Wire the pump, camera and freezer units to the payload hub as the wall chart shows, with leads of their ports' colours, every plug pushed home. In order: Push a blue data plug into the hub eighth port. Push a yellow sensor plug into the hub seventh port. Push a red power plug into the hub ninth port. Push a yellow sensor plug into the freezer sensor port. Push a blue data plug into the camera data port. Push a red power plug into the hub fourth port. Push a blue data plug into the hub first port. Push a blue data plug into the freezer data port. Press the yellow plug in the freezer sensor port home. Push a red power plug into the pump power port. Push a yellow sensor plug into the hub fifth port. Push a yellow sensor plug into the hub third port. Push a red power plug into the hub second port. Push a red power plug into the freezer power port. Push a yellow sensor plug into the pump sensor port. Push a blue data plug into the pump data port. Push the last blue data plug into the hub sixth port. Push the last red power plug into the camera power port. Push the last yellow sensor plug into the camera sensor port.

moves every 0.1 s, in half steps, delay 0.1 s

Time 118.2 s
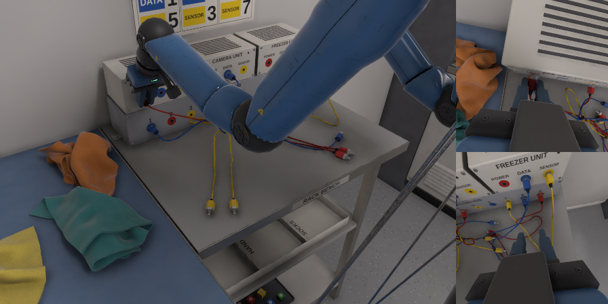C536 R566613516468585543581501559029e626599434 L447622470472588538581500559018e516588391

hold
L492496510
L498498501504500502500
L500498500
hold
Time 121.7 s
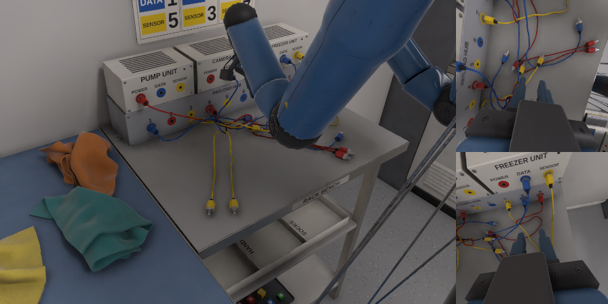C536 R566613517469585543581501559029e626599434 L524624482527594519558500419026e534590397

L503566517499534503500
L485562521498520501500
L477548528500508500500
L479534527
L484522519501500502500
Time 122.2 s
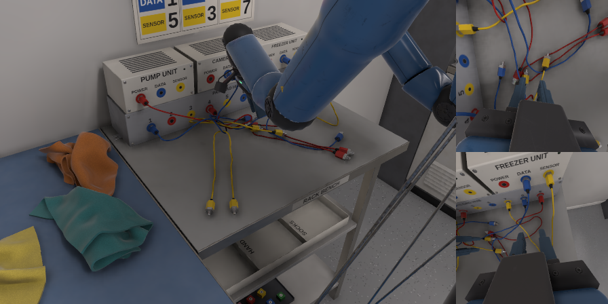C536 R566613517469585543581501559029e626599434 L523640489529595512539499408026e532585405

L492508510
hold
L500498500
hold
L503500498502502499497
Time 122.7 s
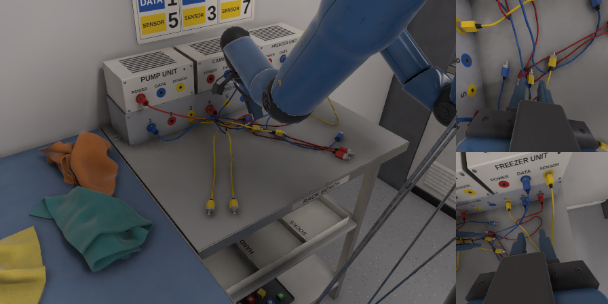C536 R566613517468585543581501559029e626599434 L522641490528595512539500408026e531583408

L525500491502510496500
L548500482502516492500
L557502479502520492500
L556502480502520492500
L543500483502516492500
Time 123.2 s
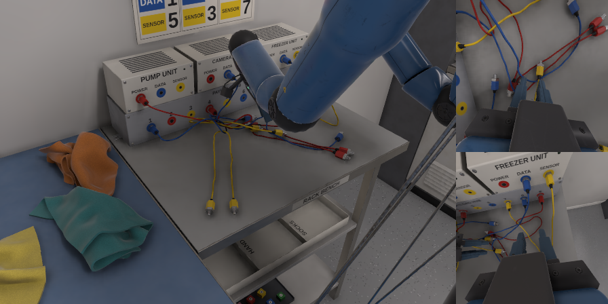C536 R566613517469585543581501559029e626599434 L532642487535593510527500404023e534586405

L529500487501510494500
L516500495501506497500
hold
L500500500
hold
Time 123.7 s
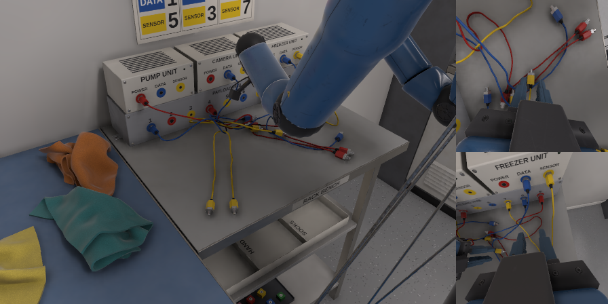C536 R566613517469585543581501559029e626599434 L538642485538592508520500402023e536587403

L502502499500498500504
L515512502501492497500
L528522507500488496500
L522534505501490497500
L511540503502494499500
L500536500
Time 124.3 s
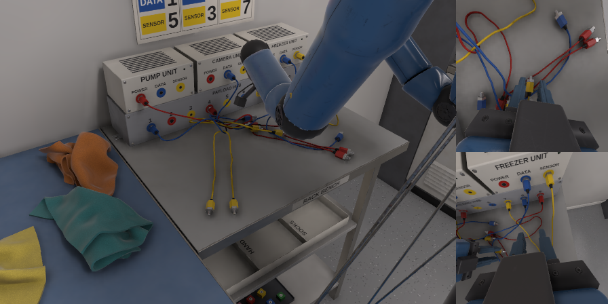C536 R566613517469585543581501559029e626599434 L542647486540591511527500404027e537588402

L493526500
L489514497
L488504496
hold
hold
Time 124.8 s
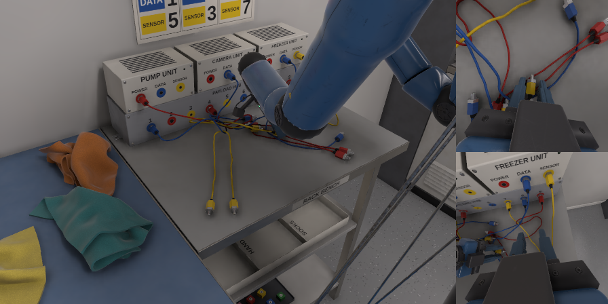C536 R566613517469585543581501559029e626599434 L540653485540591512528500404027e537588402

L500500500500500500473
hold
hold
hold
hold
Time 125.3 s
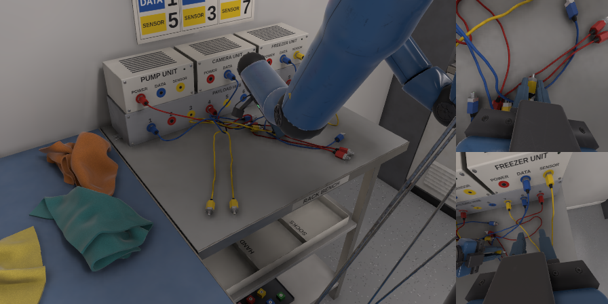C536 R566613517469585543581501559029e626599434 L540653485540591512528500404016e536588402

hold
hold
hold
hold
L499476498
L499448498500494500500
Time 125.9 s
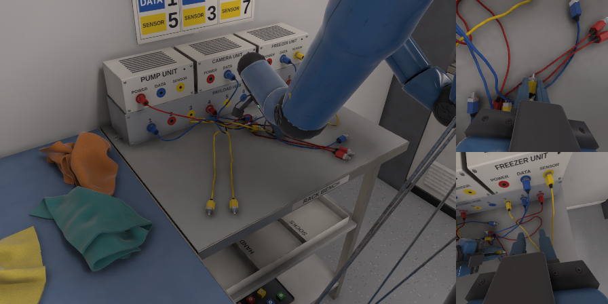C536 R566613517469585543581501559029e626599434 L540653485540591512528500404016e536588402

L500424500501472494500
L502412499504450491500
L497410499507436489500
L491418501509430488500
L478438506509428488500
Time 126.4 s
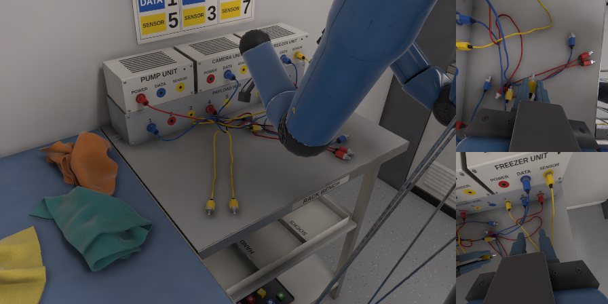C536 R566613517468585542581501559029e626599434 L539633485537588528558501419016e538593393

L464456510510432489500
L455476511510440494500
L452490513510448496500
L450502514508450498500
L448510515509448499500
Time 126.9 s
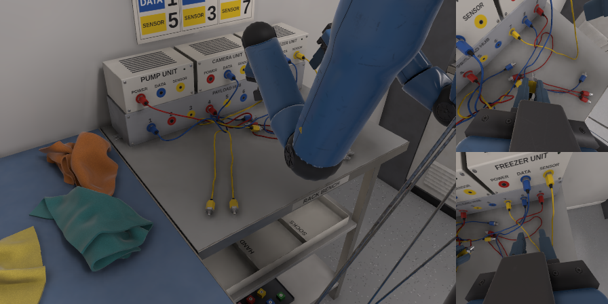C536 R566613517468585543581501559029e626599434 L529622488519582554594500467016e540596383

L450528519512440500500
L453544527514430501500
L462560530514428503500
L471572532513430506500
L470568539510440505500
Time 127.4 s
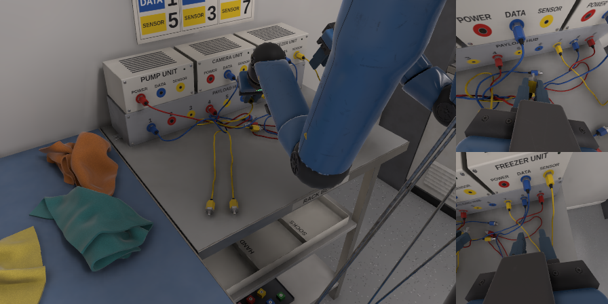C536 R566613517469585543581501559029e626599434 L516632494483576563596500526016e543598380

L469558545508454505500
L469538545505472504500
L473520540
L478510530
L484506519
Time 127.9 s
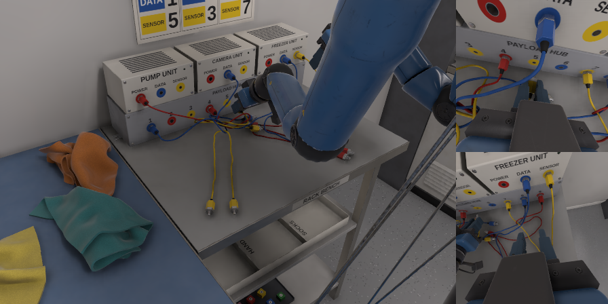C536 R566613517469585543581501559029e626599434 L507645506458571557581500559016e543593394

L492502510
hold
hold
L499500506
L495500510
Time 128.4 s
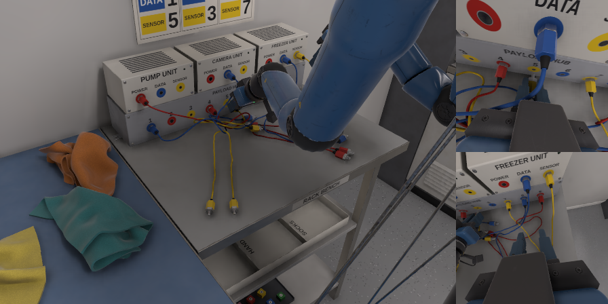C536 R566613517468585543581501559029e626599434 L505646509458571557581500559016e542591397

L493498511
L492498510
L488498512502498499500
L487498517503500501500
L484494524504500502500
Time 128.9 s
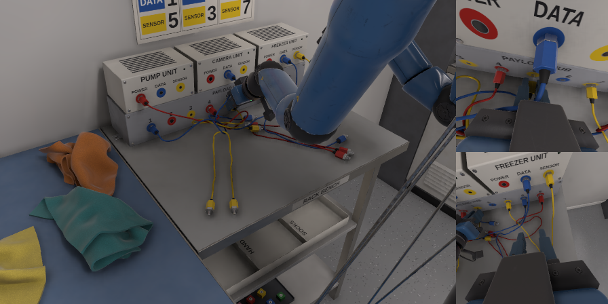C536 R566613517468585543581501559029e626599434 L503646511458571557580500559016e541589400

L484492527504500502500
L484492527
L488492519
L496494509503500501500
L501496502500500500500
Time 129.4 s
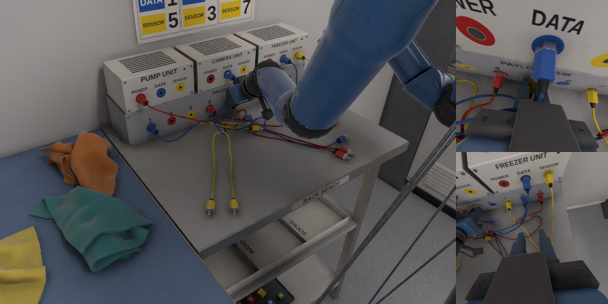C536 R566613517468585543581501559029e626599434 L502646513458570557581500559016e540588403

L503496501
L503496501
hold
hold
L500498500500500500500
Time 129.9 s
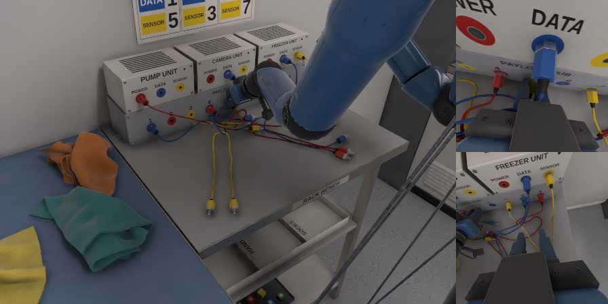C536 R566613517469585543581501559029e626599434 L502646513458570557580500559016e540588402

hold
L502498499
hold
L500498500
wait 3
L502498499500500500513
hold
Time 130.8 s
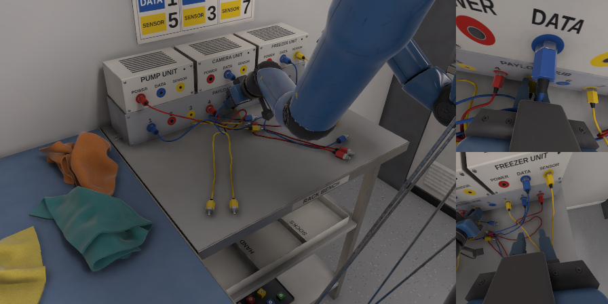C536 R566613517469585543581501559029e626599434 L502646513457570557580500559016e540588402

hold
hold
hold
hold
hold
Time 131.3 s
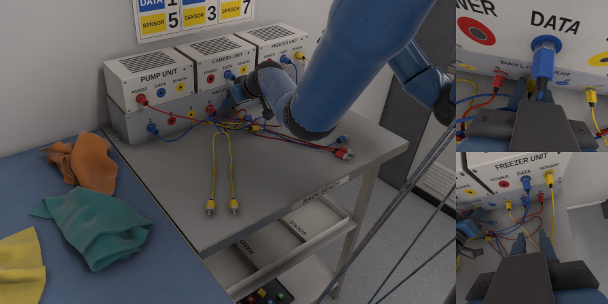C536 R566613517468585543581501559029e626599434 L502646513457570558580500559029e541588402

hold
hold
hold
R500500500 L500502500499500498500
Re502490496 L500504500e498486504
Re505480492 Le497476507
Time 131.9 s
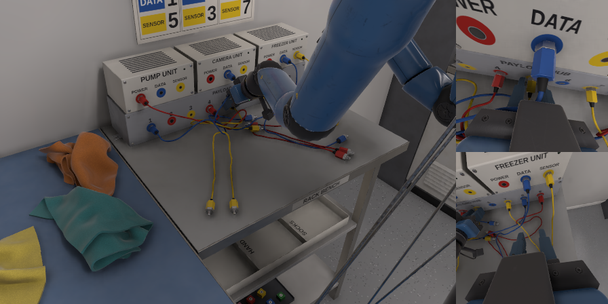C536 R566613517468585543581501559029e626599434 L502646513458570557580500559029e540588402

Re506476491 Le498470508
Re506478491 L500500500e498472508
Re504482495 Le497478507
R500498500
L498500501
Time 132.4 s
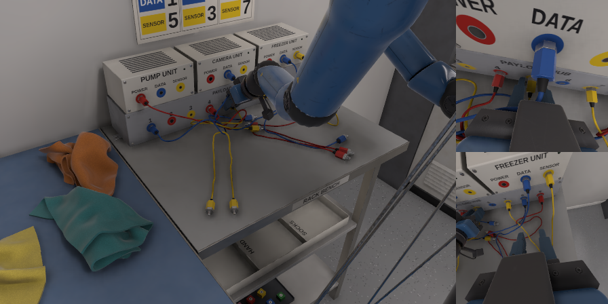C536 R566613517469585542581501559029e627594432 L502646513458570557580500559029e540582404

hold
hold
L502498496
L515486479
L528470462499498498500
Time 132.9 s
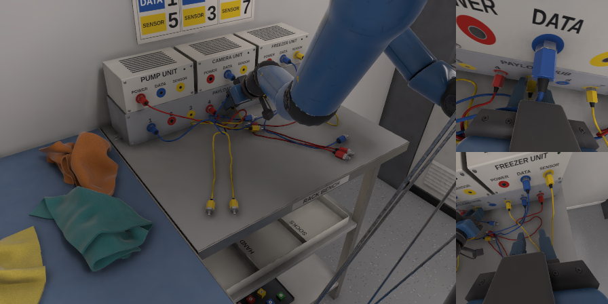C536 R566613517469585543581501559029e627594432 L502646513458570557580500559029e540582403

L534446453496484498500
L534424453495470496503
L527410460494456494500
L519408462493448493500
L509422454493446493500
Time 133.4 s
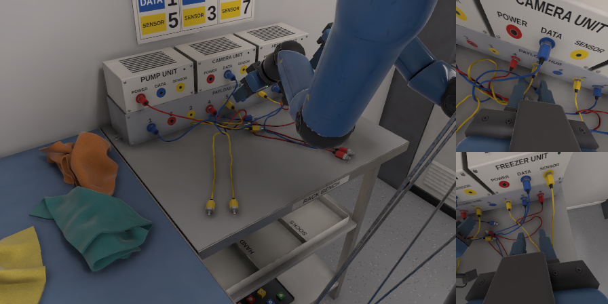C536 R566613517468585543581501559029e627594432 L510633502452573548570499571030e546587394

L499444437494444490500
L488468416494442490500
L480486399495442489500
L475496391497442488500
L475498391498444489500
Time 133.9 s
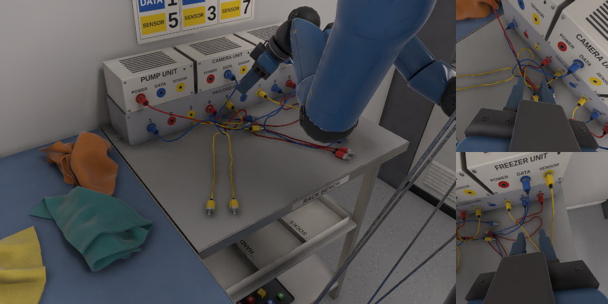C536 R566613517468585542581501559029e627594432 L510617481442581512520499598032e547586395

R500500500 L478500399499448491500
L478506408499452491500
L479524417499456491500
L482544422500458493500
L484554425500460493500
